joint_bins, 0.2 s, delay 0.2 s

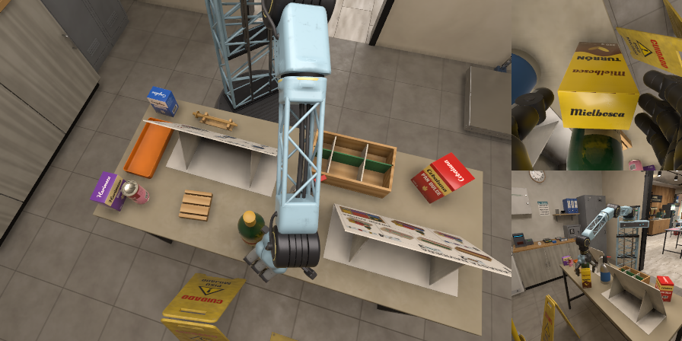R joints 20 83 -14 41 8 65 46, 845 -393 156, -16 -5 -99, 30 -95 0, 105, tips 0 -65 176, 30 63 178, 0 63 178, -30 64 178. Torso joints 735. Camera 937 -462 1003, -36 15 -92, 46 89 -4

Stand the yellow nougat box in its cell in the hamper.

128 128 128 128 128 128 128 132 128 143 128 128 117 128 128 117 128 128 118 128 128
